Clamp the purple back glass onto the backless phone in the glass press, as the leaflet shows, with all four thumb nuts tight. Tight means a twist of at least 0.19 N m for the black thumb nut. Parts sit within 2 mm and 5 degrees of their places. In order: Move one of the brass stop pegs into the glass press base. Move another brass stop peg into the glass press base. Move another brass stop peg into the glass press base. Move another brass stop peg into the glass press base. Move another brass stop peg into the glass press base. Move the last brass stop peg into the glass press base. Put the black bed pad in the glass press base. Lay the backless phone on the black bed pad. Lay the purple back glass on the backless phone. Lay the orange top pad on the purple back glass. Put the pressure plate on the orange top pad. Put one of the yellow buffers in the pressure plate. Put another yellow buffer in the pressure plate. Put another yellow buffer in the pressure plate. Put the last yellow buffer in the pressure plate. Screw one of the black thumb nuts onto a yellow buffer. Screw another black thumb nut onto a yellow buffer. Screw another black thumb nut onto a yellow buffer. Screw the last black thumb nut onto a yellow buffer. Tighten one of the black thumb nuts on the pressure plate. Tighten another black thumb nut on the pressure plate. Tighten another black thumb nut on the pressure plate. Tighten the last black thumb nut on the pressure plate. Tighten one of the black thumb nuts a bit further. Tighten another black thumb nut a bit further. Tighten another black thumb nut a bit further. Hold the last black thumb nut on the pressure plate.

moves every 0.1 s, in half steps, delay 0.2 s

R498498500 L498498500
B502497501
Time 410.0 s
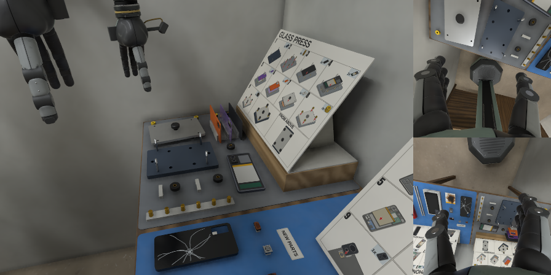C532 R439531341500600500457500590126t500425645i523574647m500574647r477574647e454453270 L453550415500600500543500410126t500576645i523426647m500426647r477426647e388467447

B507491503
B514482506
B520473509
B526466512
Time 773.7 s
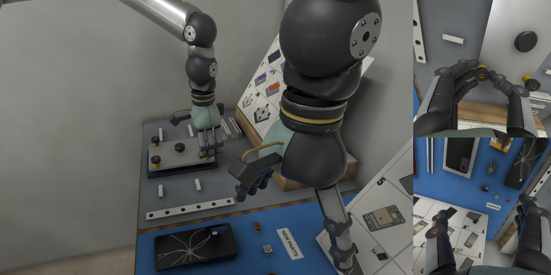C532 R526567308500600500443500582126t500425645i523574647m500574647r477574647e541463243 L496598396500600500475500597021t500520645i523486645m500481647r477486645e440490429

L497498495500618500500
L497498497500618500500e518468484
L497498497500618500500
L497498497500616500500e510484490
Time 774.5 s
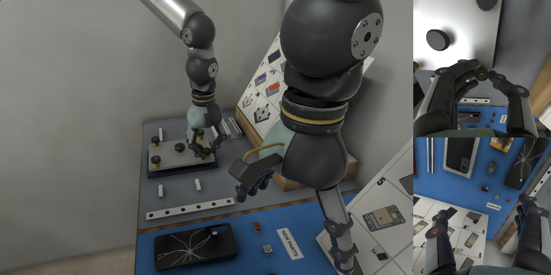C532 R526567308500600500443500582126t500425645i523574647m500574647r477574647e542463243 L496598396500600500600500506021t500520645i523486645m500480647r477486645e445479424

L496498501500616500500e500500500
L496500501500616500500e502504498
L496498501500616500500
L498498502500614500500t500496499m500504499e502502498
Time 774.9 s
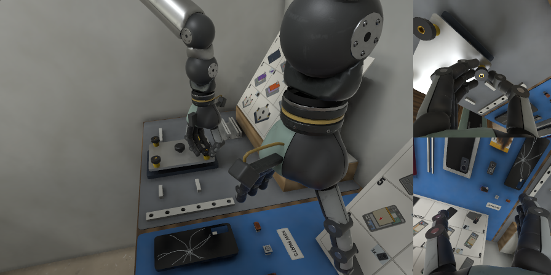C532 R526567308500600500443500582126t500425645i523574647m500574647r477574647e542463243 L496598396500600500568500427021t500519645i523486645m500480647r477486645e445479424

L498498502500616498500t500499500m500500501
L500498502500564498500t500501500i500499500m500499500r500499500
L500498502500472500500
L498500500500406500500t500501499i500498500m500499499r500498500
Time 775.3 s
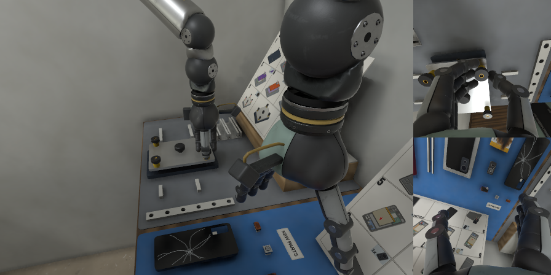C532 R526567308500600500443500582126t500425645i523574647m500574647r477574647e542463243 L495598396500600500488500401022t500520645i523486645m500480647r477486645e445478424

L498500500500384500500i500498500m500498499r500498500
L498498500500382500500t500504500i500495500m500496500r500495500
L498498500500382500500t500505500i500496500r500496500
L496500499500382500500t500504500
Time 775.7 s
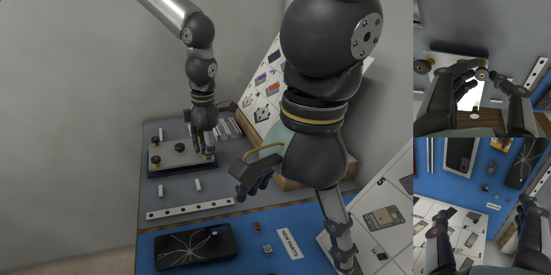C532 R526567308500600500443500582126t500425645i523574647m500574647r477574647e542463243 L495598396500600500536500407025t500522645i523485645m500479647r477485645e444482426

L497500497500382500500t500502500i500496501m500499500r500496501
L497498497500384500500i500496501r500496501
Re502502502 L498498500502384500500r500496501e495522503
L498498500502382500500i500497501
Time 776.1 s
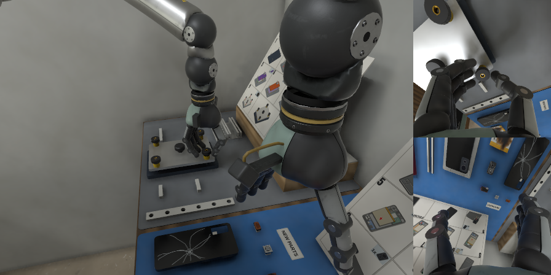C532 R526567308500600500443500582126t500425645i523574647m500574647r477574647e542463243 L495598396500600500595500470032t500526645i523481645m500476647r477481645e441489428

L498498498500384500500e502516500
L498498498500382500500m500501500
L498498498500382500500e493518503
L498500500500382500500
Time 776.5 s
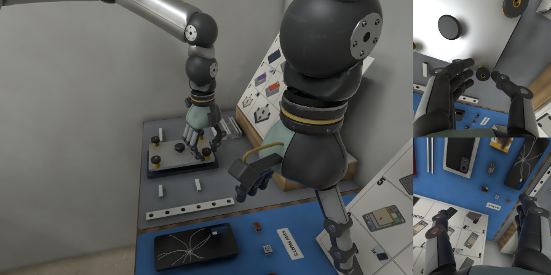C532 R526567308500600500443500582126t500425645i523574647m500574647r477574647e542464243 L495598396499600500584500554032t500526645i523477646m500475647r477477646e439493429

L500498498500384500500
L498498498500382500500e498516500
L498498500500384500500e502500498
L500500502500382500500e507492497
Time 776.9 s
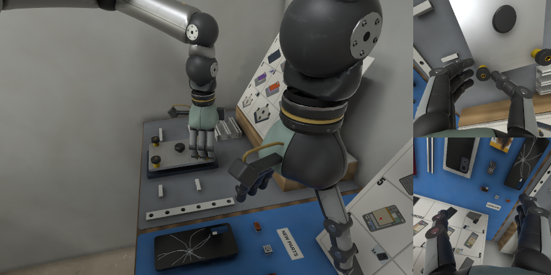C532 R526567308500600500443500582126t500425645i523574647m500574647r477574647e542464243 L496598395499600500510500599032t500526645i523476646m500476647r477477646e438498430

L500500502500382500500
L500498500500382500500e502502498
L498498500500382500500e502500498
L498498500500382500500e502502498
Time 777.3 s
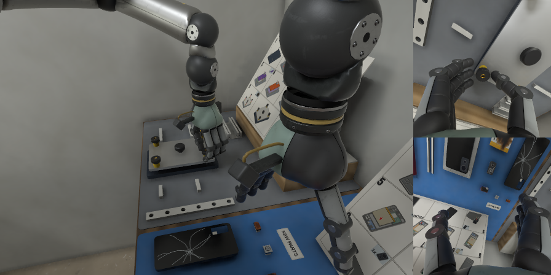C532 R526567308500600500443500582126t500425645i523574647m500574647r477574647e542464243 L496598396500600499430500571032t500526645i523476646m500476647r477477646e438498430

L496500499500384500500e502500498
L498498502500382500500t500497500i500503500m500504500r500502500
L500498500500384500500t500496500i500504500m500505500r500504500e498516500
L498500502500410500500t500496500i500504500m500505499
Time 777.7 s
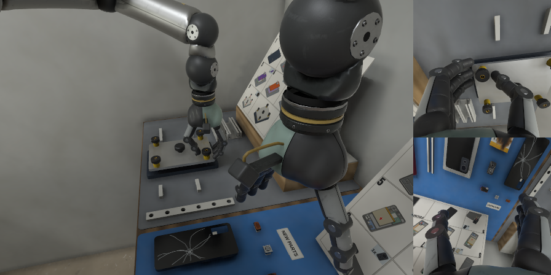C532 R526567308500600500443500582126t500425645i523574647m500574647r477574647e542463243 L496598396500600500400500490032t500526645i523476646m500476647r477477646e438498430

L498498500500456500500t500496500i500504500m500505499r500504500
L498498500500488500500t500496500i500504500m500505500r500504500
Lt500498500i500504500m500500501r500504500
Li500499500m500501500r500499500
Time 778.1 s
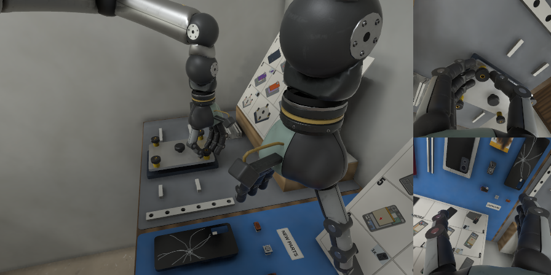C532 R526567308500600500443500582126t500425645i523574647m500574647r477574647e542464243 L496598396500600499425500434024t500522645i523480646m500481646r477481646e437501430

L496498499502526498500t500495499i500501500m500502499r500500499
L494498499502574498500t500492497i500502499m500505498r500501499
L494498499502606500500t500491497r500503499e511478496
L496500499500618500500t500491497i500504499m500508498r500504500
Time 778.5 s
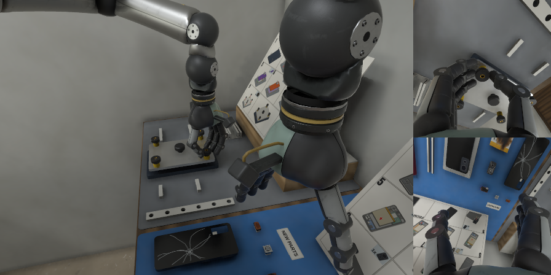C532 R526567308500600500443500582126t500425645i523574647m500574647r477574647e542464243 L496598396500600500421500439023t500521645i523482646m500481647r477482646e437500430

L498498500500618500500
L498498500500616500500e511474494
L498500498500616500500i500502500m500510497
L498500498500618500500r500501500
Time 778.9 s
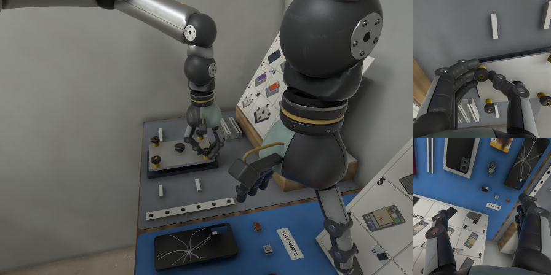C532 R526567308500600500443500582126t500425645i523574647m500574647r477574647e542464243 L495598396501600500402501518021t500519644i523486645m500480647r477486645e438496430

L498498498500620500500e511476494
L498498498500616500500
L497498497500618500500
L497498497500618500500e515472489
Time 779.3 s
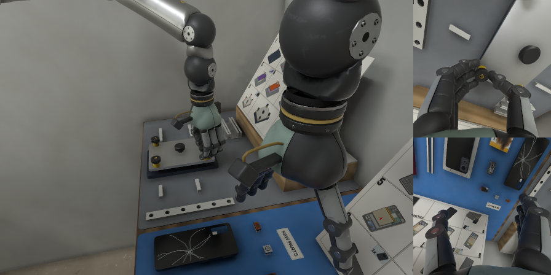C532 R525567308500600500443500582126t500425645i523574647m500574647r477574647e542463243 L495598396501600500452501587021t500519644i523488645m500481647r477487645e440490429

L495498497500618500500
L495498497500616500500
L495498497500616500500e520472482
L495498497500620502500
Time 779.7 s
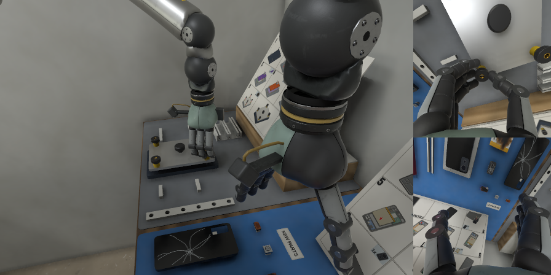C532 R526567308500600500443500582126t500425645i523574647m500574647r477574647e542464243 L495598396500600499538500593021t500520645i523488645m500481647r477487645e442484427

L495498497500618500500
L495498497500618500500t500490497m500507498e510490490
L495498497500616500500e508498493
L495500497500618500500e505504497
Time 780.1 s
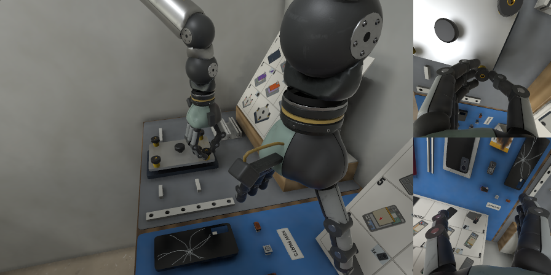C532 R526567308500600500443500582126t500425645i523574647m500574647r477574647e542463243 L495598396500600499596500529021t500520645i523488645m500482647r477487645e445478424

L495500497500618500500e505506497
L494498499500618500500t500491497m500508497e502502498
L494498499500616500500e500508502
L494500501500618500500m500509497
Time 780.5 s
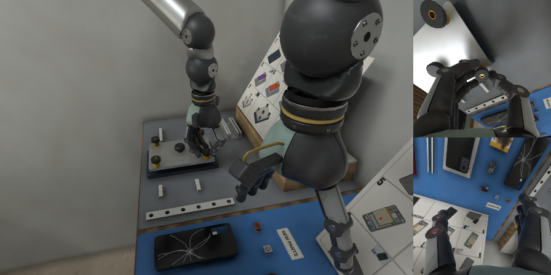C532 R526567308500600500443500582126t500425645i523574647m500574647r477574647e542464243 L496598396500600500589500454021t500520645i523488645m500481647r477487645e446477424

L494500501500616500500t500496499m500505499e502502498
L494498501502616500500t500501500m500501500
L494498501500564500500i500499500m500499500r500499500
L494500501500472500500t500501500e486530515
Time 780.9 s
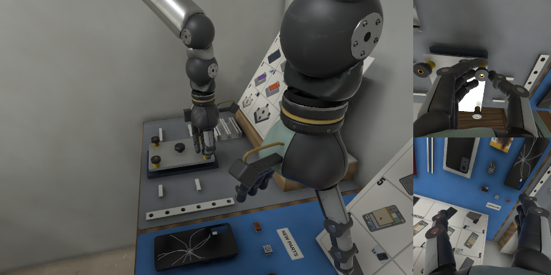C532 R526567308500600500443500582126t500425645i523574647m500574647r477574647e542463243 L496598396500600500510500401021t500519645i523488645m500481647r477487645e446477423

L496500501500406500500t500501500i500498500m500499500r500498500
L496498501500384500500t500502500i500498500r500498500
L498498500500382500500t500505500i500494500m500496500r500494500
L498500500500382500500t500506500i500491501r500492501
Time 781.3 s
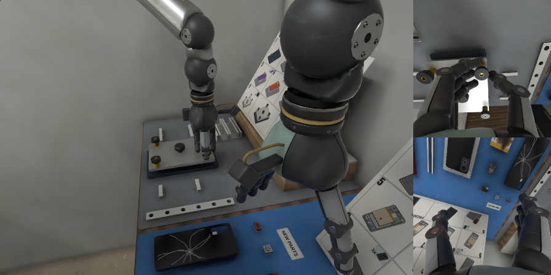C532 R526567308500600500443500582126t500425645i523574647m500574647r477574647e542464243 L495599396500600500515500401024t500521645i523487645m500479647r477486645e444481426

L500500500500384500500t500506499m500497499r500492501
L498498498500384500500t500502500i500494501m500499499
L497498497500384500500t500499500
L496500499500382500500r500498500e497522503
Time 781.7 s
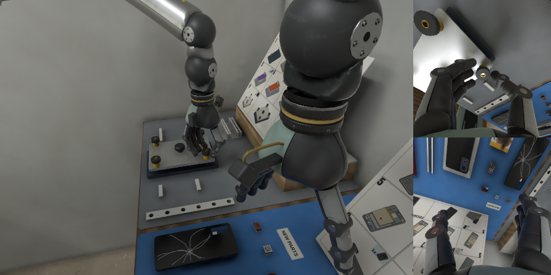C532 R526567308500600500443500582126t500425645i523574647m500574647r477574647e542464243 L495598396499600500586500450033t500526645i523480646m500476647r477480646e441488428

L498500500500382500500
L500498498500384500500i500499500e500518500
L498500498500384500500
L498498498500382500500
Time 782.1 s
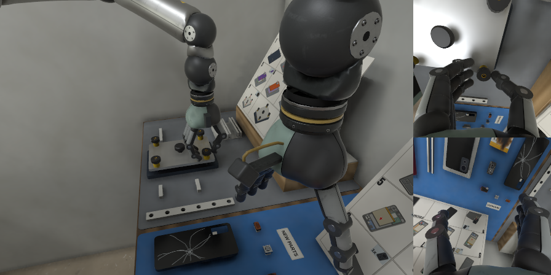C532 R525567308500600500443500582126t500425645i523574647m500574647r477574647e542463243 L495598396500600499593500536032t500526645i523477646m500476647r477477646e439493430

L496498499500382500500
L498498500500382500500e502512498
L500498500500384500500e507494497
L500496500500384500500
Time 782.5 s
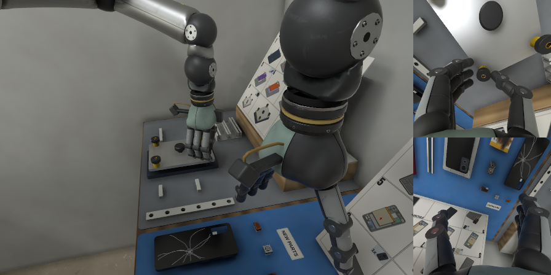C532 R526567308500600500443500582126t500425645i523574647m500574647r477574647e542463243 L495598395500600499532501595032t500526645i523476646m500476647r477476646e437498430

L498498500500382500500e498510500
L496502499500382500500e502496498
L500498500500380500500e509492496
L500498500500380500500
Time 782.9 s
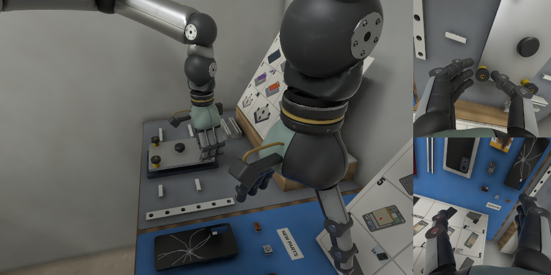C532 R526567308500600500443500582126t500425645i523574647m500574647r477574647e542464243 L495598396500600500448500585032t500526645i523476646m500476647r477476646e437499430

L498498500500382500500e502500498
L498500502500384500500
L500498502500384500500t500496500i500503500m500503500r500503500e500514498
L496500501500384500500t500495500i500505500m500505500r500504500
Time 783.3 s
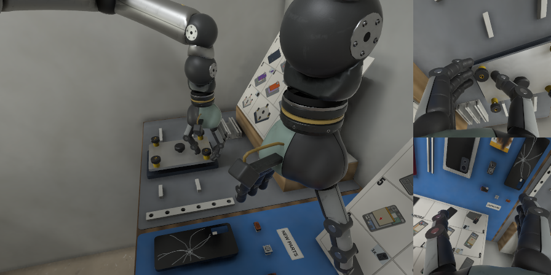C532 R526567308500600500443500582126t500425645i523574647m500574647r477574647e542464243 L495599396500600500401500512032t500526645i523476646m500476647r477476646e437498430

L498498500500408498500t500495500r500504500
L498500500500458500500t500495500i500505500m500505500r500504500
L498500498500488500500t500495500i500505500m500505500r500504500
L498498498t500499500m500501500r500504500
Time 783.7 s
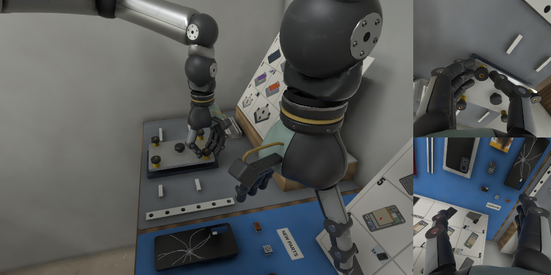C532 R526567308500600500443500582126t500425645i523574647m500574647r477574647e542464243 L495598396500600501422501437025t500522645i523480646m500479647r477479646e436502430

Lt500498499i500500499r500499500
Lt500495498i500500499m500504498r500500499
L498498500500528500500t500491497i500502499m500506498r500502499e507490497
L500498498500574500500t500490497i500503499m500507498
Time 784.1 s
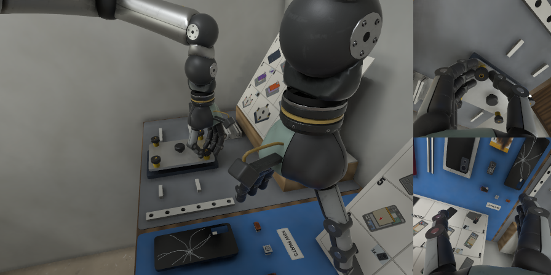C532 R525567308500600500443500582126t500425645i523574647m500574647r477574647e542464243 L495599396500600501426501433023t500520645i523484646m500480647r477483646e436503430

L501496496498606500500t500491497
L500496498498616500500i500502500r500502500e509478498
L500496498500616500500i500502500m500508498r500502500
L501496496500618500500e516472493
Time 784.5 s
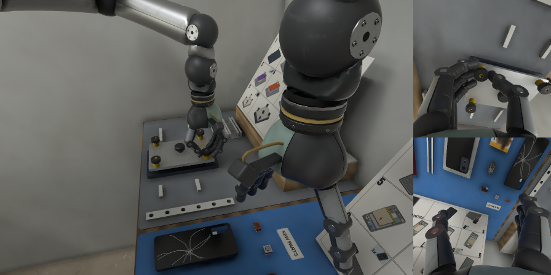C532 R525567308500600500443500582126t500425645i523574647m500574647r477574647e542463243 L495599396500600500403500474020t500518645i523486645m500480647r477484645e437500430

L499496494500620500500t500491497
L499496494500620500500
L499496494498618500500m500508498e513474495
L497496493498618500500
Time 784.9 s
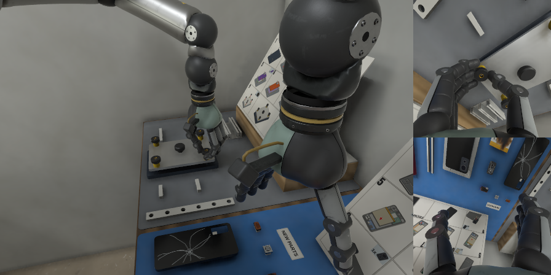C532 R526567308500600500443500582126t500425645i523574647m500574647r477574647e542463243 L495599396500600500419500558020t500518645i523487645m500480647r477486645e439494429

L497496493500620500500
L497498493500618500500e517474487
L495498493500620500500
L495496493500618500500
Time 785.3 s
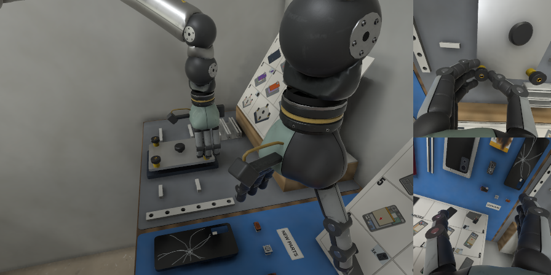C532 R526567308500600500443500582126t500425645i523574647m500574647r477574647e542463243 L496599396500600500493500600020t500519645i523488645m500481647r477486645e441489428

L495498493500618502500e518474485
L495498495500620502500
L493496494498620500500
L493496496498618500500e514470485
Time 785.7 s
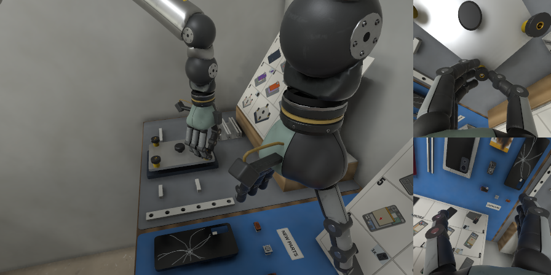C532 R526567308500600500443500582126t500425645i523574647m500574647r477574647e542463243 L496599396500600501565499576020t500519645i523488645m500481647r477486645e444483426

L495498497500616500500e513480487
L495496497500616500500e508490492
L494496499500614500500e500502500
L494498499500616500500
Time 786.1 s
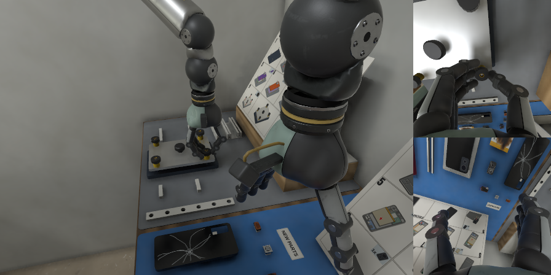C532 R526567308500600500443500582126t500425645i523574647m500574647r477574647e542463243 L496599396500600500599500487020t500519645i523488645m500481647r477486645e446477423

L496498499500614500500e502502498
L496498499500612500500e500504502
L496498501500614500500t500494498m500505498e500506502
L496498501500616500500t500499500m500502500
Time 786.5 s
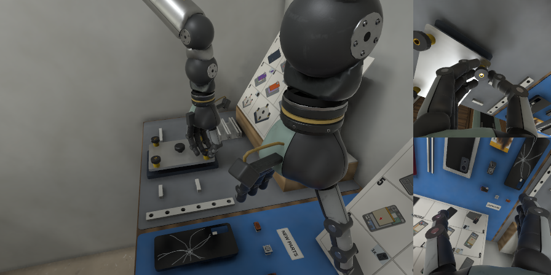C532 R526567308500600500443500582126t500425645i523574647m500574647r477574647e542464243 L496599396500600500555500417020t500518645i523488645m500480647r477486645e446476423

L496498501500590500500t500501500m500501500
L498498502500506500500t500501500i500499500m500499500r500499500e492522510
L496498499500430500500t500501500i500498500r500498500e481542522
L496500501500398500500t500502500
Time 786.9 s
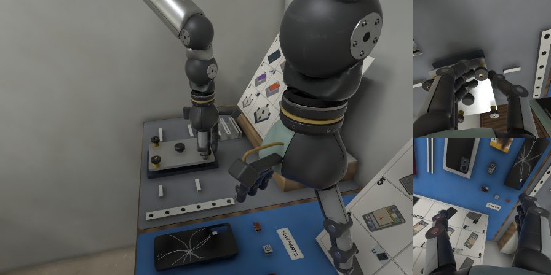C532 R526567308500600500443500582126t500425645i523574647m500574647r477574647e542463243 L495599396500600500480500402022t500519645i523488645m500479648r477486645e447475422

L498498500500392500500t500505499i500495500m500497499r500495500
L498498500500392500500t500507500i500492501m500495500r500493501
L498498500500394500500t500506499i500492501m500497500r500493501
L498500498502396500500t500503500i500494501m500499500r500495501
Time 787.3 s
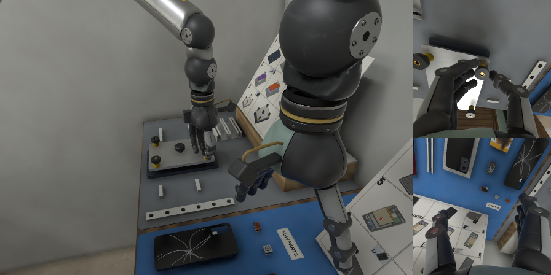C532 R525567308500600500443500582126t500425645i523574647m500574647r477574647e542464243 L495598396500600500543500410026t500522645i523485645m500478647r477484645e443483426

L497498497502394500500t500496500i500501501m500504500r500502501
L497498497500396500500i500503501m500506500e495520505
L498500500500408500500t500495500i500504500m500506499r500505500
L498500500500448500500t500495500i500505500m500506500r500505500
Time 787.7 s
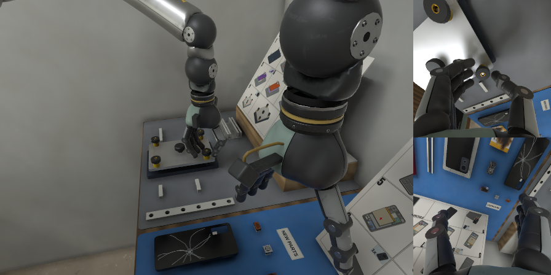C532 R526567308500600500443500582126t500425645i523574647m500574647r477574647e542464243 L495598395500600500595500468033t500526645i523478646m500476647r477478646e441489428

Lt500498499i500501499m500502499r500501499
Lt500495498i500501499m500502499r500502499
Lt500492497i500502499m500503498r500502499
L496498499500514500500t500491497i500503499m500504499r500503499
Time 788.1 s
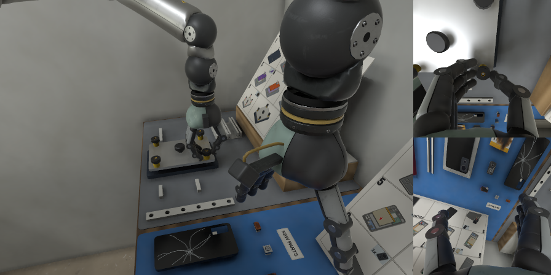C532 R526567308500600500443500582126t500425645i523574647m500574647r477574647e542463243 L495598395500600500599500511023t500522645i523483646m500481647r477483647e440491429

L496500501500552498500t500491497m500504499
L495500503500588498500
L496498501500604500500i500502500m500505499r500502500
L496498501500608500500e515470489
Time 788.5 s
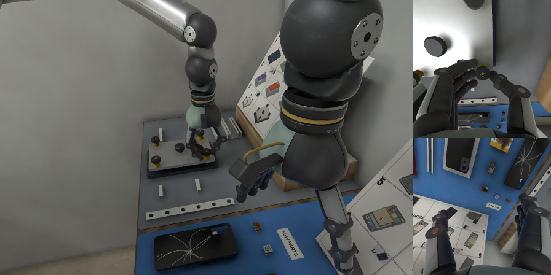C532 R526567308500600500443500582126t500425645i523574647m500574647r477574647e542463243 L495599395500600500600500494021t500521644i523485645m500482646r477485645e440490429

L498498502500608500500t500492498
L498498502500608500500i500501500m500506499
L498498502500608500500t500492498m500507498r500501500
L498500502500608500500t500495499m500505499
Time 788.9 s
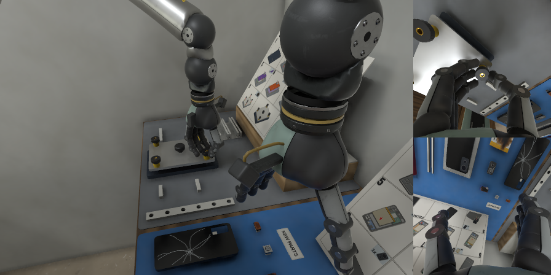C532 R526567308500600500443500582126t500425645i523574647m500574647r477574647e542463243 L495599396500600500567500425021t500520644i523487645m500481647r477487645e442485427

L498500502500608500500t500499500m500501500r500500499
L498498500500594498500t500500499r500499500
L498496500498554500500t500501500i500499500m500500499
L498490500i500498500m500500499r500498500
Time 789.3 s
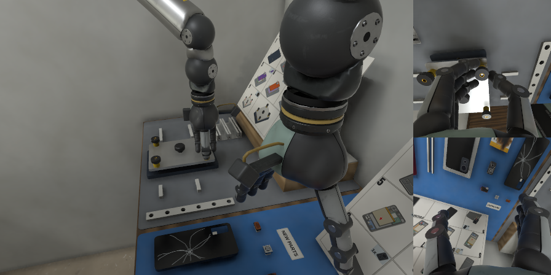C532 R525567308500600500443500582126t500425645i523574647m500574647r477574647e542463243 L495599396500600500492500400021t500520645i523487645m500481647r477488645e445480425

L500482500t500501500m500499499r500498500
L498478500500500498500t500504500i500496500m500497500r500496500
Lt500508500i500490501m500493500r500489501
Li500489501r500489501
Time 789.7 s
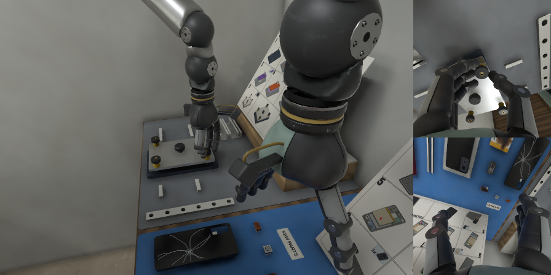C532 R526567308500600500443500582126t500425645i523574647m500574647r477574647e542463243 L495597396500600499468499405023t500521645i523486645m500480646r477486645e445477424

L498498500t500505500i500491501r500491501
Li500494501r500495501
L498496500
L498492500
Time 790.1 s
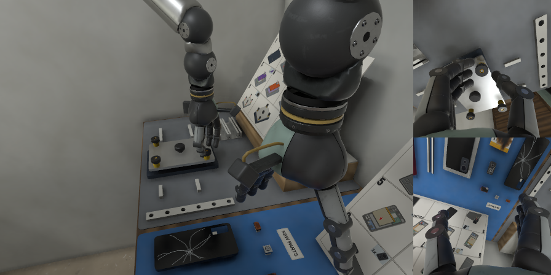C532 R526567308500600500443500582126t500425645i523574647m500574647r477574647e542463243 L495595396500600500468500405036t500528645i523476646m500473647r477476646e444476424

L498488502500492500500r500499500
L497486505500466500500
L496488507500438500500
L495492511500414500500e490510508
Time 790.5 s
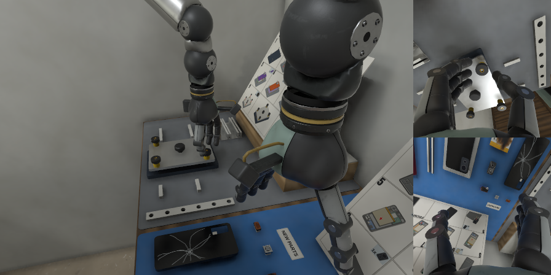C532 R526567308500600500443500582126t500425645i523574647m500574647r477574647e542463243 L495594396500600500471500404038t500528645i523473647m500473647r477474647e444475425

L496496518500398500500e485516513
L496496520500394500500
L496496518500394500500
L494496517500392500500
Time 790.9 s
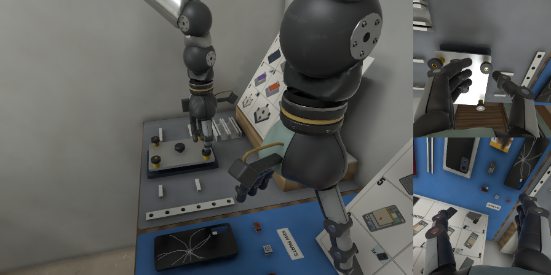C532 R526567308500600500443500582126t500425645i523574647m500574647r477574647e542464243 L495592399500600500530500405038t500528645i523473647m500473647r477473647e440477427

L494496517500392500500
L496496518500392500500
L495498515500392500500e490520506
L495498515500390500500e490516506
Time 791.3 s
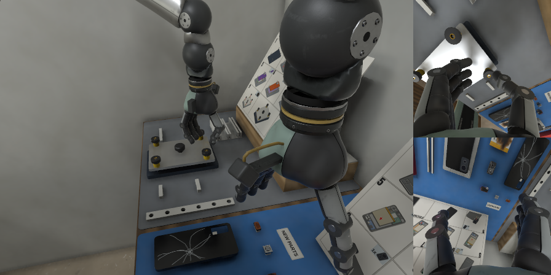C532 R526567308500600500443500582126t500425645i523574647m500574647r477574647e542464243 L494592403500600500590499456038t500528645i523473647m500473647r477473647e436483431

L496498518500392500500e488518508
L496498518500394500500e491522504
L494500517500394502500e493518505
L497496516500392500500
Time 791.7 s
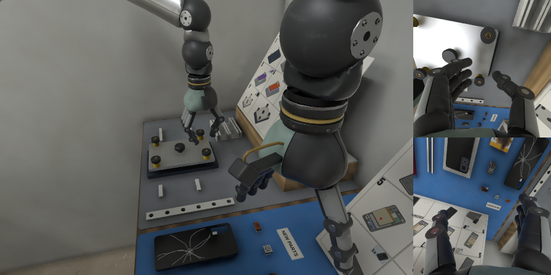C532 R526567308500600500443500582126t500425645i523574647m500574647r477574647e542464243 L494591407501600500593499536038t500528645i523473647m500473647r477473647e433487433

L495498515500392500500
L494500517500392500500
Re502502502 L494498517500392500500e493508503
L495498515500392500500e498494502
